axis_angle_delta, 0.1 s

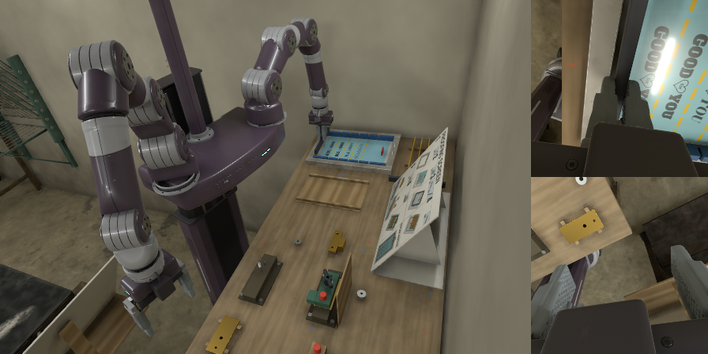R 321 -432 297, 0 0 -100, 0 -100 0, 94. L -3 569 59, 0 0 -100, 96 29 0, 10. Base. Camera 822 -565 904, -60 55 -59, 75 65 -15

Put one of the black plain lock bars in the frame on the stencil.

right position: 0.0 0.0 0.0
left position: 0.0 0.0 -0.2; gripper: 0.0
base: 0.0 0.0 0.0
